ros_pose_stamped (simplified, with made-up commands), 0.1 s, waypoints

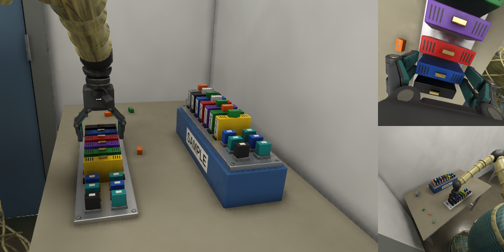R 520 -66 59, 0 0 -100, -100 -3 0, 100. Base. Camera 542 -950 435, 24 90 -37, 97 -24 5
pose: {position: {x: 0.5196, y: -0.0660, z: 0.0595}, orientation: {x: -0.718, y: 0.696, z: 0.001, w: 0.000}}
gripper: {position: 0.0995}
base: {forward: 0.0000, left: 0.0000, turn_left: 0.000}

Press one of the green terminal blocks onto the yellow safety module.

pose: {position: {x: 0.5198, y: -0.0664, z: 0.0683}, orientation: {x: -0.718, y: 0.696, z: 0.001, w: 0.001}}
gripper: {position: 0.0996}
base: {forward: -0.0001, left: 0.0001, turn_left: -0.001}
